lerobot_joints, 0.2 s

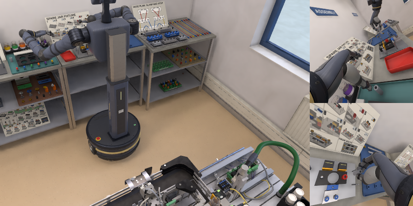R joints 90 21 -97 113 -125 101 -64, 496 -45 158, 0 0 -100, 90 -44 0, 7, tips 15 34 124, 24 56 125, 6 56 125, -10 43 56, -22 42 51. L joints 39 40 -6 63 102 -91 -76, 581 329 143, 15 -48 -86, -25 83 -50, 96, tips 15 12 123, 21 -106 124, 4 -106 125, -13 -107 122, -28 -104 102. Torso joints 728. Base. Camera -1597 701 1247, 61 -45 -65, -53 -84 8
{"right_j1.pos": 90.1, "right_j2.pos": 20.6, "right_j3.pos": -96.5, "right_j4.pos": 112.5, "right_j5.pos": -125.4, "right_j6.pos": 101.3, "right_j7.pos": -63.7, "right_grip.pos": 7, "right_thumb_x.pos": 14.9, "right_thumb_y.pos": 33.7, "right_thumb_z.pos": 123.8, "right_index_x.pos": 23.7, "right_index_y.pos": 55.7, "right_index_z.pos": 125.1, "right_middle_x.pos": 6.1, "right_middle_y.pos": 55.8, "right_middle_z.pos": 124.7, "right_ring_x.pos": -10.0, "right_ring_y.pos": 43.2, "right_ring_z.pos": 55.6, "right_little_x.pos": -21.7, "right_little_y.pos": 41.6, "right_little_z.pos": 50.8, "left_j1.pos": 38.6, "left_j2.pos": 39.6, "left_j3.pos": -5.8, "left_j4.pos": 63.4, "left_j5.pos": 102.0, "left_j6.pos": -91.5, "left_j7.pos": -75.6, "left_grip.pos": 100, "left_thumb_x.pos": 15.0, "left_thumb_y.pos": 12.0, "left_thumb_z.pos": 123.1, "left_index_x.pos": 21.1, "left_index_y.pos": -105.7, "left_index_z.pos": 124.2, "left_middle_x.pos": 4.0, "left_middle_y.pos": -106.2, "left_middle_z.pos": 125.3, "left_ring_x.pos": -12.5, "left_ring_y.pos": -106.9, "left_ring_z.pos": 121.5, "left_little_x.pos": -28.1, "left_little_y.pos": -104.4, "left_little_z.pos": 102.2, "t1.pos": 727.7, "forward.pos": 0.0, "left.pos": 0.0, "turn_left.pos": 0.0}

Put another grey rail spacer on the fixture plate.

{"right_j1.pos": 92.1, "right_j2.pos": 13.6, "right_j3.pos": -98.6, "right_j4.pos": 109.3, "right_j5.pos": -122.4, "right_j6.pos": 101.1, "right_j7.pos": -59.4, "right_grip.pos": 0, "right_thumb_x.pos": 15.3, "right_thumb_y.pos": 42.5, "right_thumb_z.pos": 121.1, "right_index_x.pos": 22.5, "right_index_y.pos": 51.2, "right_index_z.pos": 123.5, "right_middle_x.pos": 5.5, "right_middle_y.pos": 51.3, "right_middle_z.pos": 123.1, "right_ring_x.pos": -10.2, "right_ring_y.pos": 43.5, "right_ring_z.pos": 55.4, "right_little_x.pos": -21.1, "right_little_y.pos": 41.1, "right_little_z.pos": 51.7, "left_j1.pos": 38.6, "left_j2.pos": 39.6, "left_j3.pos": -6.0, "left_j4.pos": 63.2, "left_j5.pos": 102.1, "left_j6.pos": -91.4, "left_j7.pos": -75.8, "left_grip.pos": 100, "left_thumb_x.pos": 15.0, "left_thumb_y.pos": 12.0, "left_thumb_z.pos": 123.1, "left_index_x.pos": 21.1, "left_index_y.pos": -105.7, "left_index_z.pos": 124.2, "left_middle_x.pos": 4.0, "left_middle_y.pos": -106.2, "left_middle_z.pos": 125.3, "left_ring_x.pos": -12.6, "left_ring_y.pos": -106.9, "left_ring_z.pos": 121.5, "left_little_x.pos": -28.2, "left_little_y.pos": -104.4, "left_little_z.pos": 102.2, "t1.pos": 728.8, "forward.pos": 0.0, "left.pos": 0.0, "turn_left.pos": 0.0}
